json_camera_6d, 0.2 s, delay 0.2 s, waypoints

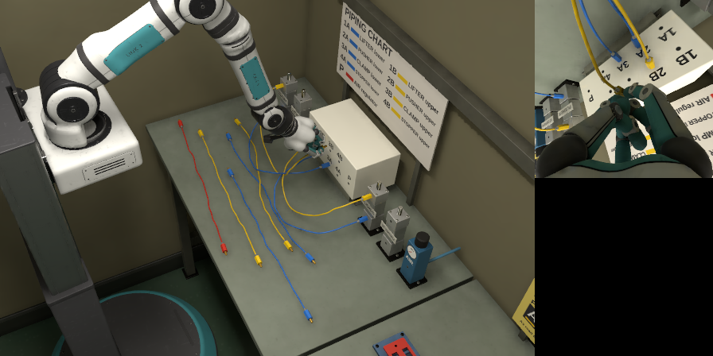R 150 -91 1780, 59 31 74, 68 -69 -25, 24, tips 0 32 89, 10 -1 145, -3 -11 124, 8 -14 107, -10 -1 145. Base. Camera 1398, 0 -68 -73
{"arm": {"position": [0.150, -0.091, 1.780], "rotation": [-0.433, -0.654, 0.620, 0.679, -0.689, -0.253], "gripper": 0.024, "thumb": [0.000, 0.032, 0.089], "index": [0.010, -0.001, 0.145], "middle": [-0.003, -0.011, 0.124], "ring": [0.008, -0.014, 0.107], "little": [-0.010, -0.001, 0.145]}, "base": [0.000, 0.000, 0.000]}

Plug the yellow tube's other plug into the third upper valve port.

{"arm": {"position": [0.155, -0.081, 1.805], "rotation": [-0.443, -0.653, 0.614, 0.709, -0.675, -0.206], "gripper": 0.030, "thumb": [0.000, 0.028, 0.100], "index": [-0.006, 0.001, 0.135], "middle": [-0.012, -0.016, 0.111], "ring": [0.012, -0.016, 0.094], "little": [0.006, 0.001, 0.135]}, "base": [0.000, 0.000, 0.000]}
